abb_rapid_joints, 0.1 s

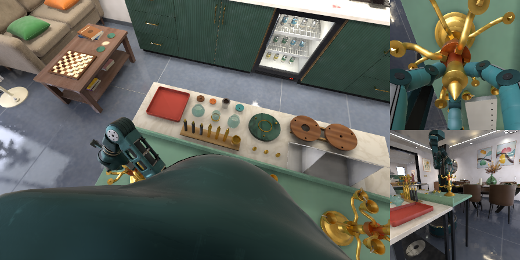R joints -60 12 111 42 -108 120, 198 345 1036, 0 0 -100, 75 -66 0, 28, tips 0 -23 152, 20 11 153, -18 11 152. Torso joints 844. Base. Camera 91 18 1719, 44 13 -89, 28 -96 0
MoveAbsJ [-60.0,12.1,111.3,41.8,-108.4,120.3], vmax, fine, tool0;
g_MoveTo 27.6;
Set_thumb [0.0,-22.5,152.5];
Set_index [19.7,11.4,152.7];
Set_middle [-18.2,10.5,152.4];
Set_torso [844.2];
Set_base [0.0,0.0,0.0];

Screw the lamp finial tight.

MoveAbsJ [-60.7,10.1,114.1,37.5,-102.8,128.6], vmax, fine, tool0;
g_MoveTo 11.9;
Set_thumb [0.0,-9.4,146.8];
Set_index [3.7,1.4,144.7];
Set_middle [-4.6,2.7,144.9];
